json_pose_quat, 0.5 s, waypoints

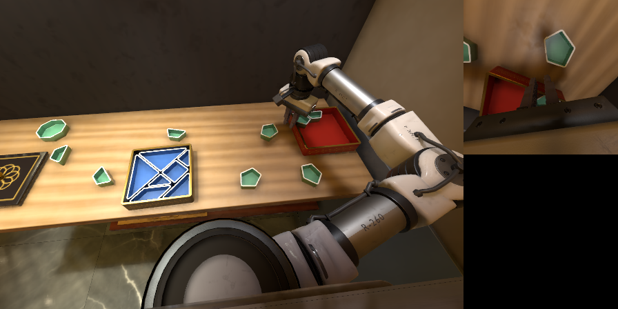R 707 -261 70, 1 -1 -100, 77 63 0, 15. Base. Head -6 54. Camera 243 -8 548, 59 -6 -81, -10 -99 0
{"arm": {"position": [0.707, -0.261, 0.070], "rotation": [0.004, 0.429, 0.903, -0.002], "gripper": 0.015}, "base": [0.000, 0.000, 0.000], "head": [-0.104, 0.942]}

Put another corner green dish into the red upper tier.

{"arm": {"position": [0.688, -0.205, 0.055], "rotation": [0.001, 0.458, 0.889, -0.001]}}
